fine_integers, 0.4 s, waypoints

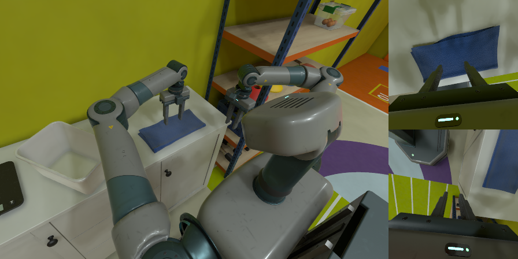R 399 -364 112, 0 0 -100, 100 2 0, 35. L 596 -164 80, -1 1 -100, -8 -100 0, 69. Camera 22 284 739, 49 -52 -70, -63 -77 13
39916,-36372,11165,22023,22376,-11,3487,59579,-16352,8047,-31342,1199,137,6888

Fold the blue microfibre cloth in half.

39191,-36517,11303,22047,22392,-88,3487,60068,-17300,6731,-31454,-328,32,6888
